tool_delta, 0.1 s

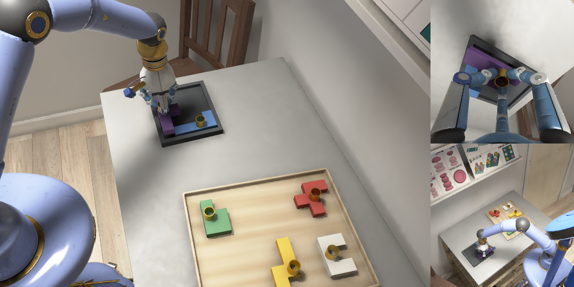R -137 793 741, 1 100 0, -30 0 95, 19, tips 0 -18 144, 14 8 144, -16 9 144. Base. Camera 864, 1 79 61, 100 -1 0

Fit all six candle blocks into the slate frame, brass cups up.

R500500501500500500486t500511495i485492492m515492492
